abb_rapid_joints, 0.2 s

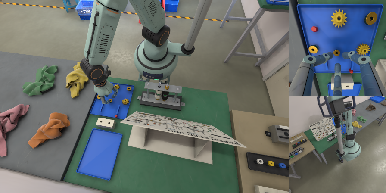R joints 33 14 122 11 36 -101, 312 -211 817, 0 1 -100, 50 86 1, 29, tips 0 -22 146, 20 11 147, -20 11 147. Torso joints 155. Base. Camera 626 71 1484, -47 -11 -88, -18 98 -3
MoveAbsJ [32.8,13.5,122.1,10.9,35.8,-101.0], vmax, fine, tool0;
g_MoveTo 29.2;
Set_thumb [0.0,-22.5,146.4];
Set_index [19.5,11.1,146.6];
Set_middle [-19.9,11.2,146.7];
Set_torso [155.0];
Set_base [0.0,0.0,0.0];

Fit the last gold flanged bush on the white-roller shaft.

MoveAbsJ [32.8,14.2,122.1,10.9,34.8,-101.0], vmax, fine, tool0;
g_MoveTo 29.5;
Set_thumb [0.0,-22.7,146.4];
Set_index [19.8,11.2,146.7];
Set_middle [-20.2,11.3,146.8];
Set_base [0.1,-0.1,0.0];
